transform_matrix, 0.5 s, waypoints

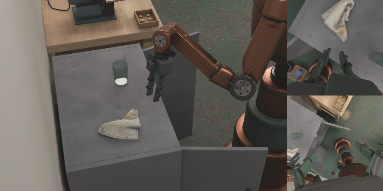R 501 94 1326, 0 0 -100, 0 -100 0, 138. L 388 571 993, 9 18 -98, 91 -42 0, 37. Camera -309 1710 2177, 41 -62 -67, -85 -53 -3
right matrix: 1.000 -0.001 -0.001 0.501 -0.001 -1.000 0.002 0.094 -0.001 -0.002 -1.000 1.326; gripper: 0.138
left matrix: 0.414 0.906 0.088 0.388 0.888 -0.423 0.179 0.571 0.200 0.004 -0.980 0.993; gripper: 0.037

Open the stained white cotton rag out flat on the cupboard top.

right matrix: 1.000 0.000 -0.002 0.502 0.000 -1.000 0.001 0.094 -0.002 -0.001 -1.000 1.326
left matrix: 0.225 0.974 -0.001 0.382 0.974 -0.225 0.012 0.727 0.011 -0.004 -1.000 0.976; gripper: 0.032
